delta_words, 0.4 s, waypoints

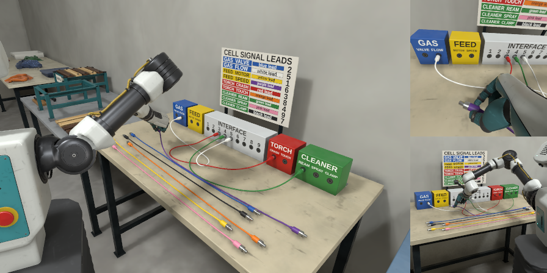R -211 497 1160, -17 86 47, 94 0 33, 3, tips 16 34 124, 16 59 125, 6 45 63, -10 43 56, -22 41 51. Base. Camera 587, 0 42 91, 100 -1 0

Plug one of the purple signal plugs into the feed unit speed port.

R right 6 up 1 near 2 cw 3 close 3t501513496i501487495m500500500r500501499l501499500 B499500500
